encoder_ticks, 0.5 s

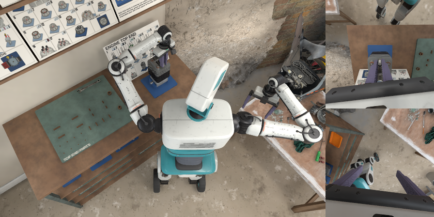R joints 74 109 -57 135 -63 105 -119, 196 -388 179, -18 10 -98, -50 -87 0, 128. L joints 115 32 -93 88 -69 100 -80, 475 151 266, 1 0 -100, -68 73 -1, 14. Torso joints 402. Base. Camera -430 190 1465, 45 -2 -89, -1 -100 2
2889,3283,1402,3581,1328,3241,694,128,3360,2411,984,3048,1260,3189,1142,14,402,0,0,2048

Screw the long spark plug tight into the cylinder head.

2889,3282,1402,3580,1329,3242,695,128,3407,2404,915,3043,1304,3152,1781,14,402,0,0,2048
